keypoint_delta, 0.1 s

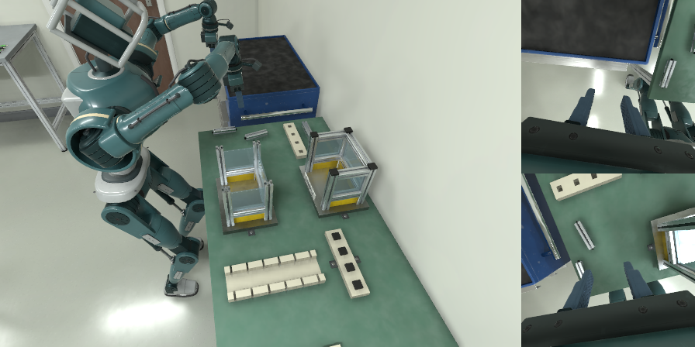R -77 604 956, 13 99 2, 13 0 -99, 50. L -212 597 1298, 0 100 2, 7 2 -100, 43. Base. Camera 857, 0 73 69, 100 0 0

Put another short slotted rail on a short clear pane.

R499500500501499500501499500 L499499500501501500501501500 B475495500
